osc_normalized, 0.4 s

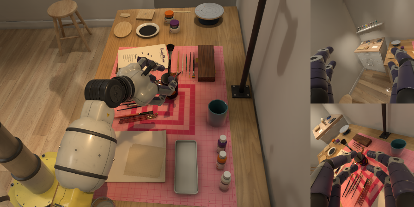R 735 -425 245, 76 33 -56, 12 -92 -38, 33, tips 29 -30 234, 29 28 234, -29 28 234, -29 -28 234. L 508 750 629, 99 -7 -14, -12 -91 -41, 202, tips 29 117 235, 29 -117 234, -29 -117 234, -29 117 234. Camera 376 -1075 992, 28 58 -77, 84 -53 -9

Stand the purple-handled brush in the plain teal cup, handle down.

[0.208, 0.055, -0.099, 0.018, -0.003, -0.017, 0.63, 0.000, 0.000, 0.000, 0.000, 0.000, 0.000, 0.000, 0.000, 0.000, 0.000, 0.000, 0.000, -0.001, 0.000, 0.000, 0.000, 0.000, 0.000, -1.00, 0.000, 0.000, 0.000, 0.000, 0.000, 0.000, 0.000, 0.000, 0.000, 0.000, 0.000, 0.000]
